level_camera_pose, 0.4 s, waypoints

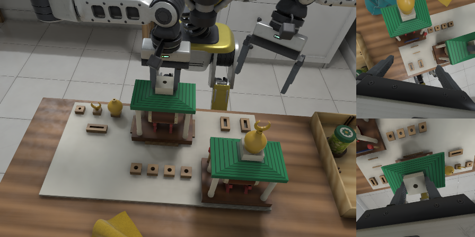R -5 500 545, 0 100 0, -100 0 4, 45. L 229 444 521, -19 94 -29, -85 0 53, 110. Base. Camera 701, 5 76 65, 100 -6 0
R499625386500600500400500504045 L557611380481594471415500553110 B500500500

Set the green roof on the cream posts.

R499625386500600500400500504020
